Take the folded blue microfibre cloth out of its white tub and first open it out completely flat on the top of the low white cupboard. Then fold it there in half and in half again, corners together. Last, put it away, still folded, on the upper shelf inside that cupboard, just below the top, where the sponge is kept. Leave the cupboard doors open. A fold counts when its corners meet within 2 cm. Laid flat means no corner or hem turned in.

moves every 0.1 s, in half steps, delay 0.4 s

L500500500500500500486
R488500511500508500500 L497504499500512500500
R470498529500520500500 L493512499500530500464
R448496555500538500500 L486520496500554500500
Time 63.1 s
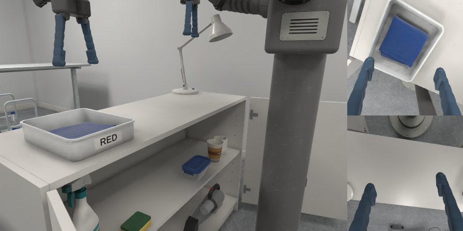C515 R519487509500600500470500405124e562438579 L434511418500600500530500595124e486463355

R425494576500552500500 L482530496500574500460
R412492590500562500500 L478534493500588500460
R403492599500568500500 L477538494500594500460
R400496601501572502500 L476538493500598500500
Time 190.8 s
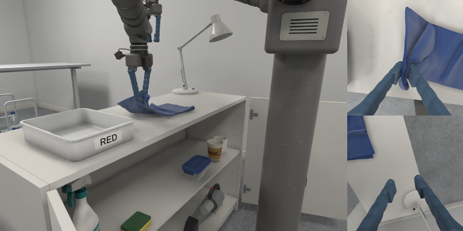C515 R474489569500600500428500569040e557423570 L468550466501600500558500581006e477461387

L480524475
L476500472
L471478468
L475450475
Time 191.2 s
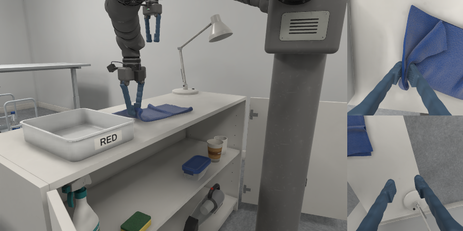C515 R474489569500600500428500569040e557423570 L463560461500600500558500581006e478467383

L486424487
L497412499
L505416504
L505440504
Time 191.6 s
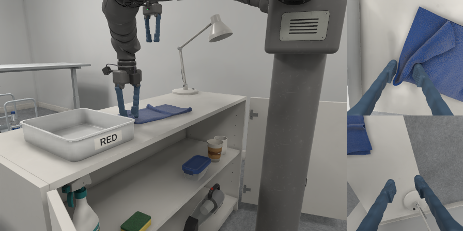C515 R474489569500600500428500569040e557423570 L459559456500600500558500581034e479466379

hold
hold
hold
hold
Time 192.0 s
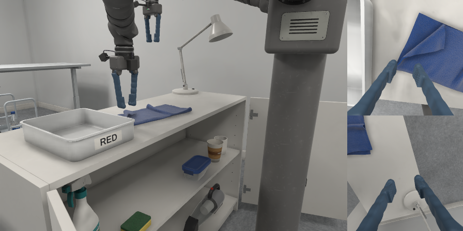C515 R474489569500600500428500569040e557423570 L459546456499600501558500581034e479459377

hold
R505524484 L499502528500494500500
R511550465e508510511 L497506558500486500500
R519584442 L494510599500478500500
R524606426 L491512620500470500500
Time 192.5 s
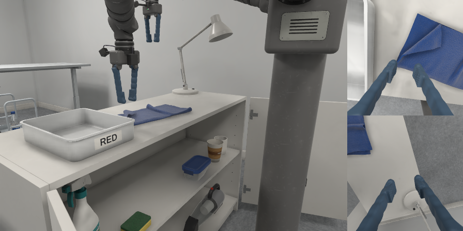C515 R474489569500600500428500569040e557423569 L459544456500600500558500581034e478458378

R529620414 L491512620500470500500
R531624409 L494510603500474500500
R532624406 L495506568
R532622403498498501497 L497502538
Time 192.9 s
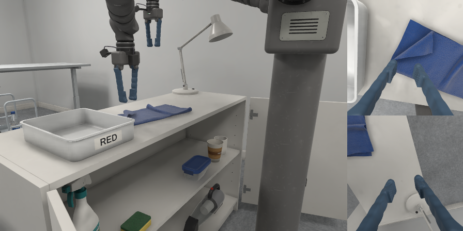C515 R476499562500600500428500569040e558426572 L458546468500600500551500586034e477459389

R533620401498496501500
R534618398498492501495
R533616396498492501500
R534614398498490501500
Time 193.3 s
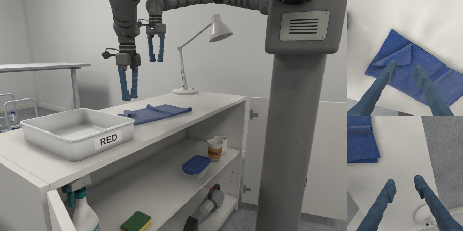C515 R480518548500600501427500569040e557433574 L458547481501600500541500591034e478460403

R530600407
R525582423498492501500
R516554449
R510530472
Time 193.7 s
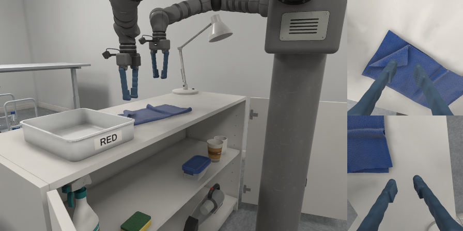C515 R485536532500600500425500566035e552442572 L458547481500600500541500591034e478460403

hold
R503504496500500500500
hold
hold
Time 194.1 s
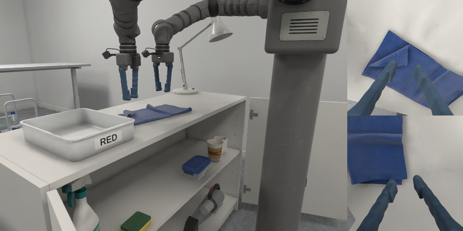C515 R488547523500600500423500564035e549448569 L458547481500600500541500591034e478460403

R500528500500502500500 L499528498500490500500
R501554502500506500500 L498554496500482500500
R501576502500508500500 L500576496500478500500
R499580503500508500500 L501578497500478500500
R499570503 L499568498
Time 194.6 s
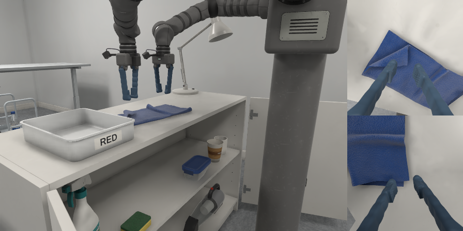C515 R489548522500600500423500563035e548448569 L458547481500600500541500591034e478460403

R500556500 L499556498
R500538500 L499538498501496502500
hold
hold
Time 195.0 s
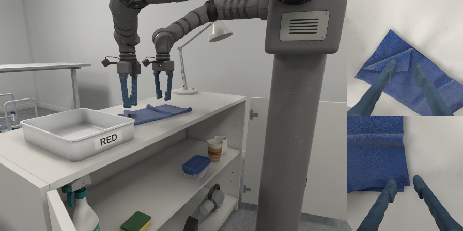C515 R489558522500600500425500566035e547456568 L458557481501600500530500595034e478467405

hold
hold
R500504500500500500465 L500504500500500500490
L500504500500500500490
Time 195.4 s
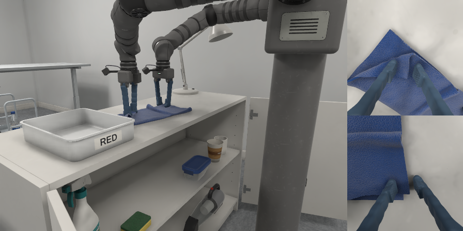C515 R489563522500600500426500567035e546458568 L457562481500600500528500596034e479469405

L500504500500500500490
hold
hold
L502504499501500497490
L502504499501500497490
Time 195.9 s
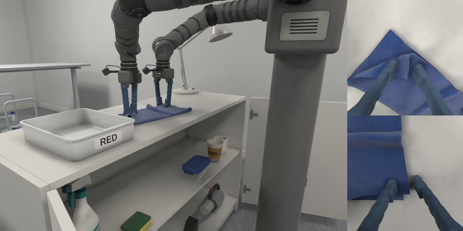C515 R489563522500600500426501567019e546458568 L457563481499600500528500596034e479469405

L502502499502500499493
L502502499500500500493
L502502499500500500493
hold
